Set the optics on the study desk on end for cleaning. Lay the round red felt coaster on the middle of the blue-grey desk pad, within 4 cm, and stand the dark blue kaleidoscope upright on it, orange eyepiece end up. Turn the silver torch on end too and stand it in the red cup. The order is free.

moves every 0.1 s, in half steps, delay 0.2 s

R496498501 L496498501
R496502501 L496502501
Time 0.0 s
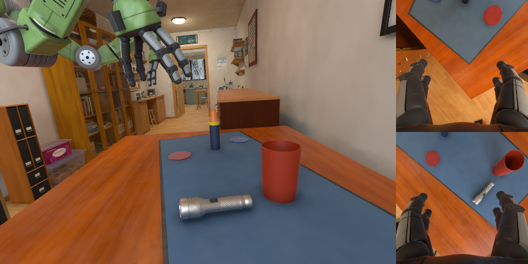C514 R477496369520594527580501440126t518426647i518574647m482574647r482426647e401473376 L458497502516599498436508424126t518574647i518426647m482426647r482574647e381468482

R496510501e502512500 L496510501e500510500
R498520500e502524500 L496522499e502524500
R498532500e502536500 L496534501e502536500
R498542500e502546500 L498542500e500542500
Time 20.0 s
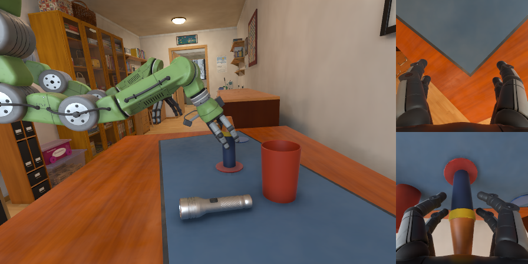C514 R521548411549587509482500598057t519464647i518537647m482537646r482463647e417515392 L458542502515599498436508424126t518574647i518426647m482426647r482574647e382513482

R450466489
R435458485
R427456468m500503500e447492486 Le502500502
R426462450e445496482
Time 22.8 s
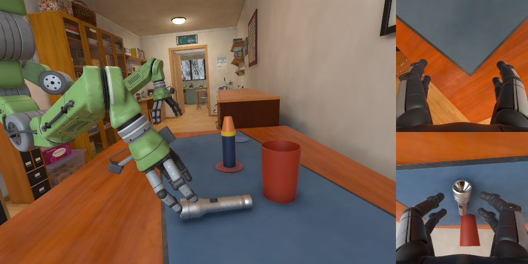C514 R488560349547588508484500599062t518461647i518539647m482538646r482462647e392524378 L458542502515599498436508424126t518574647i518426647m482426647r482574647e382513483

R500526500i500505500e502530500 Le500494500
R498512500
R498504500
hold
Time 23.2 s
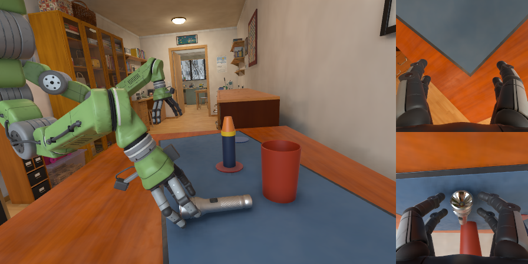C514 R489567350547588508484500599063t518460647i518539646m482539646r482461647e392529379 L458542502515599498436508424126t518574647i518426647m482426647r482574647e382513483

hold
Rt500503500i500497500m500497500r500503500
Rt500505500i500495500m500495500r500505500
hold
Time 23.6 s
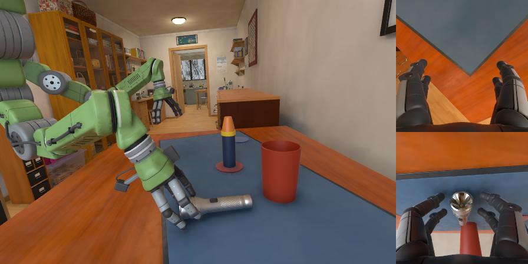C514 R489567350547588508484500599064t518460647i518540646m482540646r482461646e392529379 L458542502515599498436508424126t518574647i518426647m482426647r482574647e382513483

Rt500505500i500495500m500495500r500505500
Rt500505500i500495500m500495500r500505500
Rt500505500i500495500m500495500r500505500
Rt500505500i500495500m500495500r500505500
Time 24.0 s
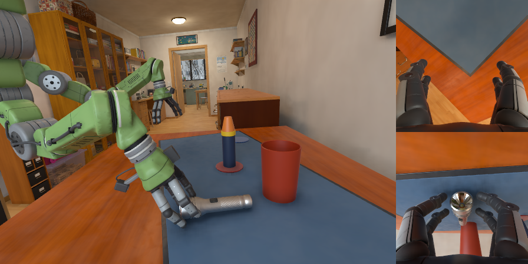C514 R489567350547588508484500599051t518467647i518534646m482534647r482466647e392529379 L458542502515599498436508424126t518574647i518426647m482426647r482574647e382513483

Rt500505500i500495500m500495500r500505500
Rt500505500i500495500m500495500r500505500
Rt500505500i500495500m500495500r500505500
Rt500505500i500495500m500495500r500505500
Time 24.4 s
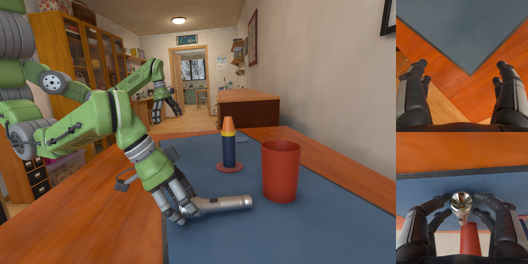C514 R489567350547588508484500599040t518473647i518528646m482528647r482472647e392529379 L458542502515599498436508424126t518574647i518426647m482426647r482574647e382513483

Rt501500500i500495500m500495500r500505500
Rt500506498i500492498m500492498r500508498
Rt500517494i500476491m500476491r500523491
Rt500528488i500463482m500463482r500537482
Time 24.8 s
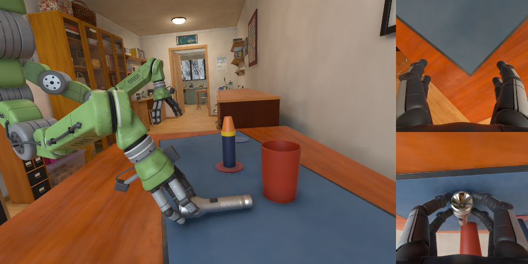C514 R489567350547588508484500599035t519474647i518526647m482526647r482474647e392529379 L458542502515599498436508424126t518574647i518426647m482426647r482574647e382513483

Rt500530486i500460479m500460479r500540479
R498494500i500461480
R498480500500498500500t500528487r500539480
R498460502496496501500
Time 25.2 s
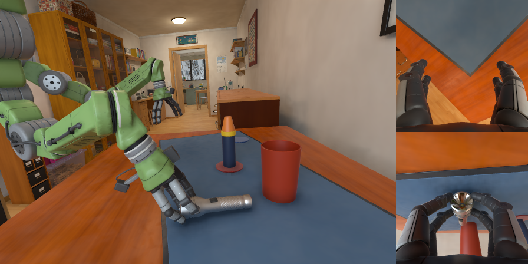C514 R489567350548588508484500599031t519477646i518524646m482524646r482477646e392529379 L458542502515599498436508424126t518574647i518426647m482426647r482574647e382513483

R502436502490490501500
R507422503486482502500
R513422506480478503500
R517432508477474505500
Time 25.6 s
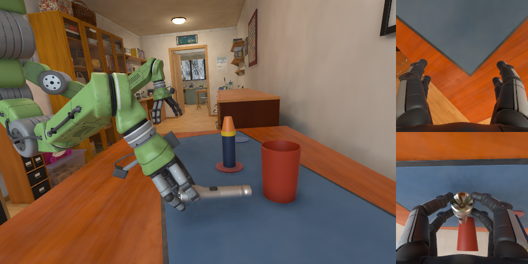C514 R490553350545589505474508596031t519477646i518524646m482524646r482477646e395525377 L458542502515599498436508424126t518574647i518426647m482426647r482574647e382513483

R519438507475472506500
R519440507474472504500
R518440510474472504500
R518442510475474506500
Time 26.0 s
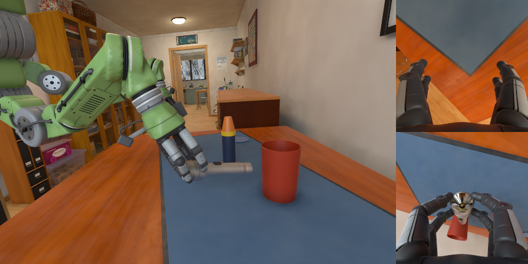C514 R495541351541591497455524586031t519477646i518524646m482524646r482477646e403518376 L458542502515599498436508424126t518574647i518426647m482426647r482574647e382513483

R517442508475474506500
R517442508474472504500
R517442508474472504500e531472505
R517442508474474504500e533474507
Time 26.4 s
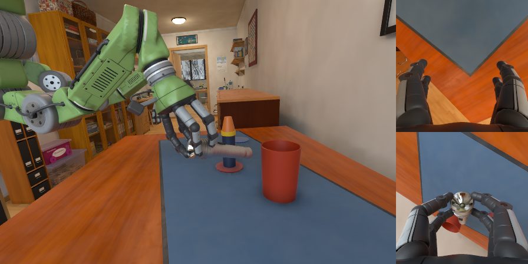C514 R499529353538591487437536569031t519477646i518524646m482524646r482477646e409510377 L458542502515599498436508424126t518574647i518426647m482426647r482574647e382513483

R517442508474474504500e535476507
R518442510474472504500e534476509
R517442508474472504500e534478509
R517444508474472504500
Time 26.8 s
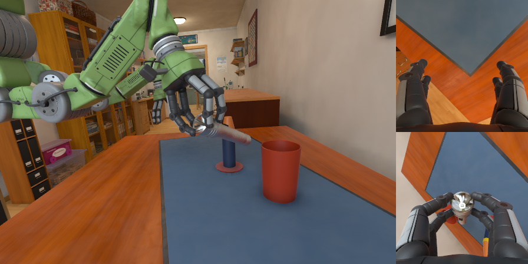C514 R504517354538589477423545546031t519477646i518524646m482524646r482477646e416505379 L458542502515599498436508424126t518574647i518426647m482426647r482574647e382513482

R518448510474474504500
R520448509474474504500
R522452509474472504500e526480512
R522458509474472504500e528486512
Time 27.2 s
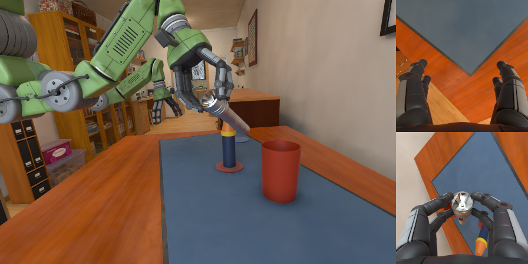C514 R509506355540586468415548521031t519477646i518524646m482524646r482477646e421499381 L458542502515599498436508424126t518574647i518426647m482426647r482574647e381513482

R524464511474474504500
R526468510474474504500
R528472512474472504500
R530476512474472504500
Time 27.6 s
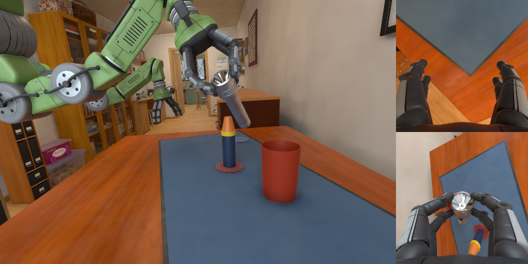C514 R514500357543582461411546497031t519477646i518524646m482524646r482477646e426496383 L458542502515599498436508424126t518574647i518426647m482426647r482574647e382513482

R532480513474472504500
R532486513474472504500
R534490513474472504500
R537496515474472504500
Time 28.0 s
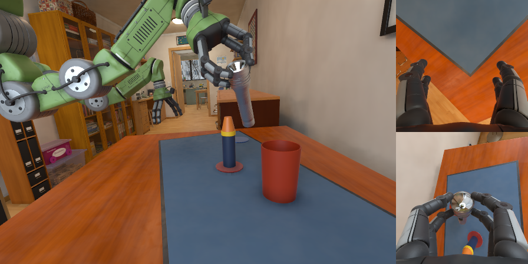C514 R522496359548576455412538471031t519477646i518524646m482524646r482477646e429494386 L458542502515599498436508424126t518574647i518426647m482426647r482574647e382513482

R539498515474472504500
R539500515474472504500t499527488i501461480m501460480r501538481
R539502515474472504500
R539502515474474504500
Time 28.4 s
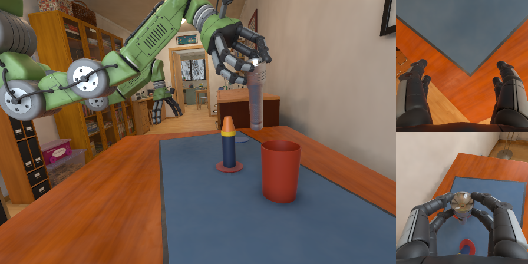C514 R532497362554569452420526447031t519477646i518524646m482524646r482477646e432494388 L458542502515599498436508424126t518574647i518426647m482426647r482574647e382513482

R539500515474474502500
R536500513476474502500
R532502511478476503500
R526500510482480503500
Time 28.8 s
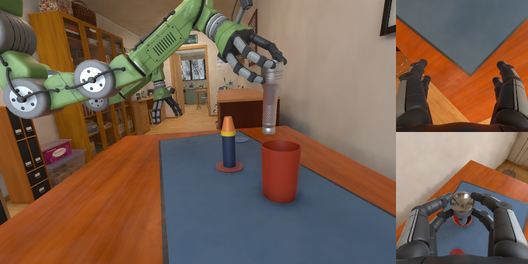C514 R541497365561562451431511429031t518477646i518524646m482524646r482477646e434495390 L458542502515599498436508424126t518574647i518426647m482426647r482574647e382513482

R517498508486484502500
R511498506490488501500
R505496503
hold
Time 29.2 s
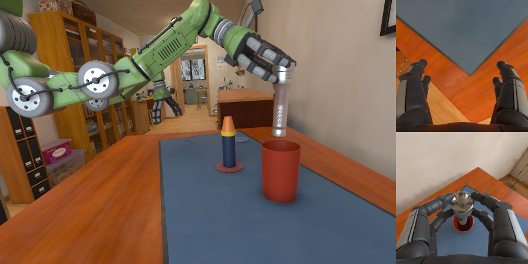C514 R546498366565558452440501420031t518477646i518524646m482524646r482477646e436495390 L458542502515599498436508424126t518574647i518426647m482426647r482574647e382513482

hold
hold
Ri501461480m501460480r501538481
R496498501i501461480m501460480r501538481
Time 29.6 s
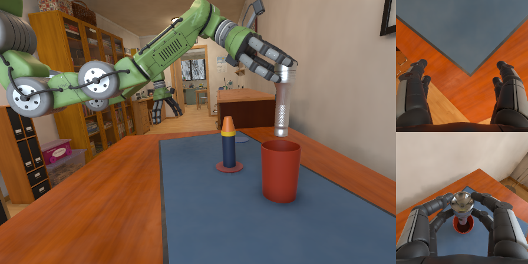C514 R547498366566558452440501420031t518477646i518524646m482524646r482477646e436495390 L458542502515599498436508424126t518574647i518426647m482426647r482574647e382513482

R496512501i501461480m501460480r501538481
R496528501i501461480m501460480r501538481
R496546501i501461480m501460480r501538481
R496562501498498500500i501461480m501460480r501538481
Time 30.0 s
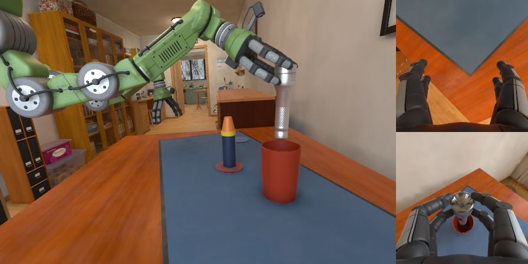C514 R547501366566558452440501420031t518477646i518524646m482524646r482477646e435497390 L458542502515599498436508424126t518574647i518426647m482426647r482574647e382513482

R498574500i501461480m501460480r501538481
R498578498i501461480m501460480r501538481
R496574499i501461480m501460480r501538481
R494568501i501461480m501460480r501538481
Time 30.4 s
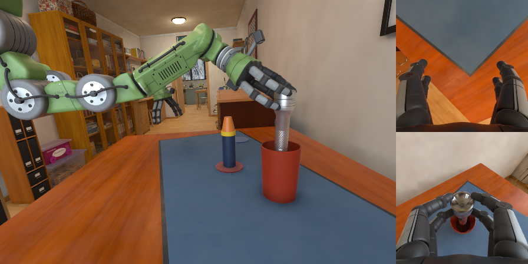C514 R547519366566558452441500419031t518477646i518524646m482524646r482477646e432505390 L458542502515599498436508424126t518574647i518426647m482426647r482574647e382513482

R496554501i501461480m501460480r501538481
R496540501i501461480m501460480r501538481
R496530501i501461479m501460479r501538480
R496522501i501461479m501460479r501538480
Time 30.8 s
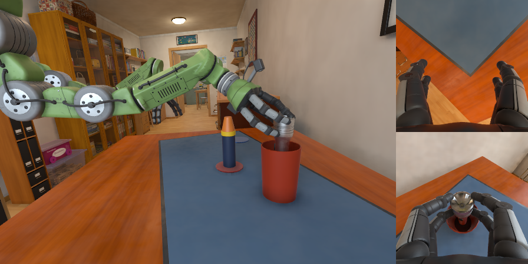C514 R547530366566558452441500419031t518477646i518524646m482524646r482477646e430511390 L458542502515599498436508424126t518574647i518426647m482426647r482574647e382513482

R496516501i501461480m501460480r501538481
R496514501i501461480m501460480r501538481
R496506501i501461480m501460480r501538481
R496500501i501461480m501460480r501538481
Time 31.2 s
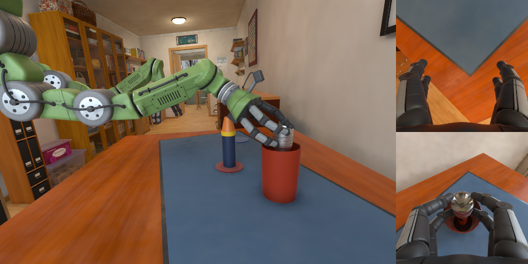C514 R547535366566558452441500419031t518477646i518524646m482524646r482477646e429513390 L458542502515599498436508424126t518574647i518426647m482426647r482574647e382513482

Ri501461480m501460480r501538481
Ri501461480m501460480r501538481
Rt500521492i501469487m501469487r501530487
R498498500t500507498i500489497m500489497r500511497
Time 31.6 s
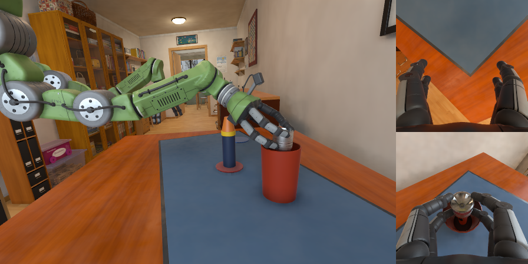C514 R547535366566558452441500419031t518477646i518524646m482524646r482477646e429513390 L458542502515599498436508424126t518574647i518426647m482426647r482574647e382513482

Rt500499500i500500501m500501500r500499500
Rt500499500i500501500m500501500r500499500
Rt500499500i500501500m500501500r500499500
Rt500499500i500502500m500501500r500499500
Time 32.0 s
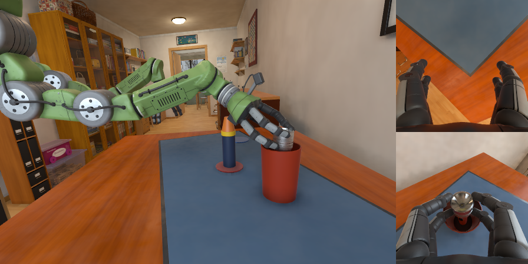C514 R547535366566558452441500419036t518475646i518526647m482527646r482474646e429513390 L458542502515599498436508424126t518574647i518426647m482426647r482574647e382513482

Rt500497500i500503500m500503500r500497500
hold
hold
hold
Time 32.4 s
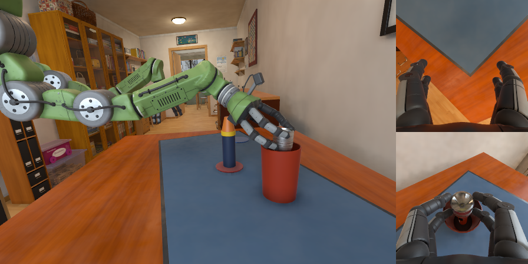C514 R547535366566558452441500419041t518472646i518529646m482529646r482472646e429513390 L458542502515599498436508424126t518574647i518426647m482426647r482574647e382513482

Rt500499500r500499500
Rt500498500i500501500r500498500
Rm500501500
hold
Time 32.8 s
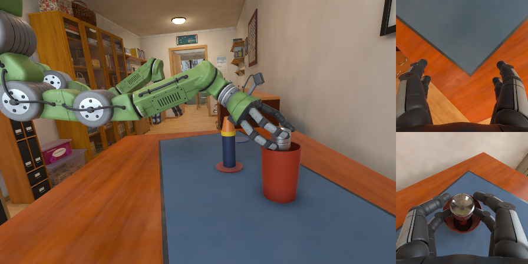C514 R547535366566558452441500419043t518470646i518530646m482530646r482471646e429513390 L458542502515599498436508424126t518574647i518426647m482426647r482574647e382513482

hold
hold
R492478503t500496500i500505500m500504500r500496500
R489458506t500490500i500510500m500510500r500490500
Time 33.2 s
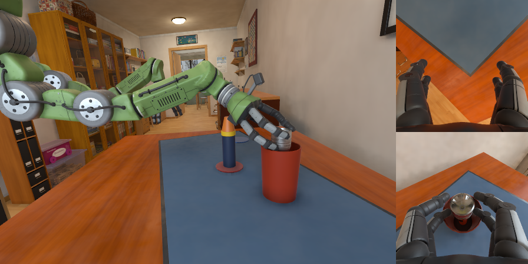C514 R547535366566558452441500419045t518470646i518530646m482530646r482470646e429513390 L458542502515599498436508424126t518574647i518426647m482426647r482574647e382513482

R480436513t500485500i500515500m500515500r500485500
R470422519t500482500i500518500m500518500r500482500
R456418529500502500500t500486500i500515500m500515500r500485500
R443426539
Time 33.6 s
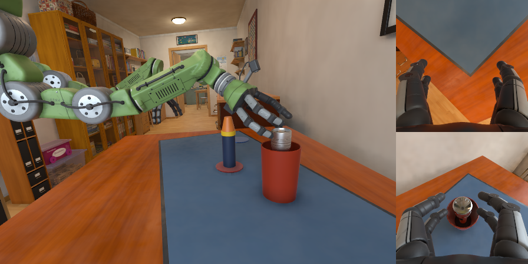C514 R543523369566558452441500419073t518455646i518544647m482544647r482456646e428510391 L458542502515599498436508424126t518574647i518426647m482426647r482574647e382513482

R443440539
R452454531
R465468523
R474478518
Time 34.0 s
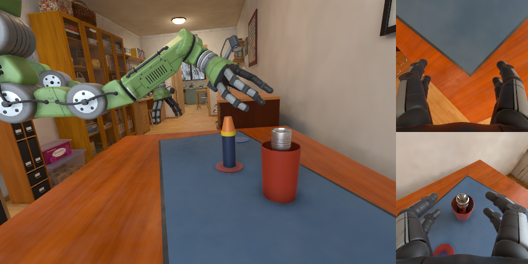C514 R533510377566557452441500419090t518447646i518553647m482553647r482447646e423508394 L458542502515599498436508424126t518574647i518426647m482426647r482574647e382513482

R485488508
hold
hold
hold
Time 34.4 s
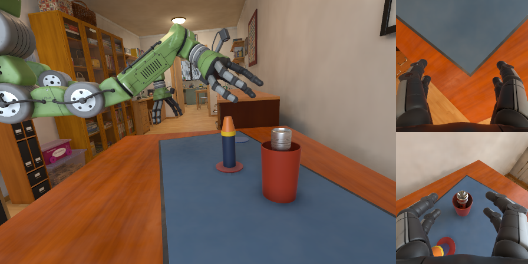C514 R530508379566558451441500420090t518447646i518553647m482553646r482447646e421507395 L458542502515599498436508424126t518574647i518426647m482426647r482574647e382513482

hold
hold
hold
hold
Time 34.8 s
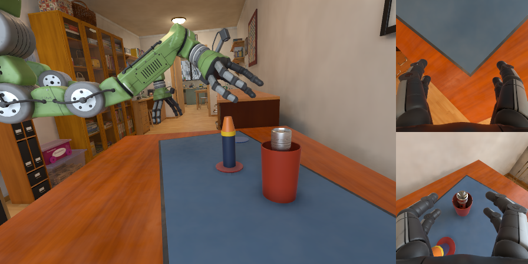C514 R530508379566558451441500420090t518447646i518553647m482553646r482447646e421507395 L458542502515599498436508424126t518574647i518426647m482426647r482574647e382513482

hold
hold
R496496501
hold
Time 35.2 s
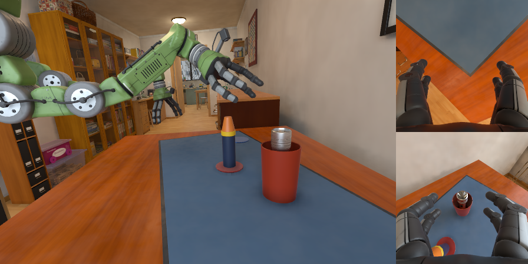C514 R530508379566558451441500420090t518447646i518553647m482553646r482447646e421507395 L458542502515599498436508424126t518574647i518426647m482426647r482574647e382513482

hold
hold
hold
hold
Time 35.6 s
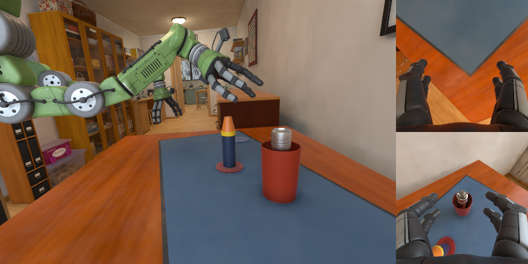C514 R530507379566558451441500420090t518447646i518553647m482553646r482447646e421507395 L458542502515599498436508424126t518574647i518426647m482426647r482574647e382513482

done
